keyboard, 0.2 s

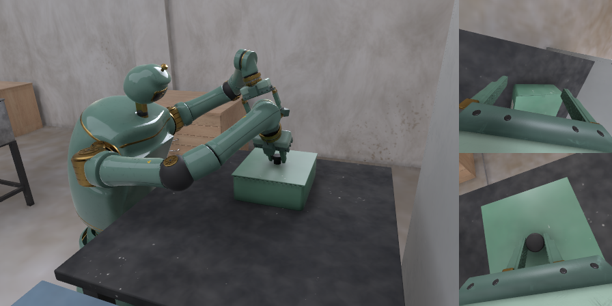R 140 435 1003, 24 84 49, 89 0 -45, 33. L 126 355 1248, 34 93 -14, 86 -37 -35, 109. Base. Camera 546, -1 38 92, 100 3 0

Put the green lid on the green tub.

R> f2 x33
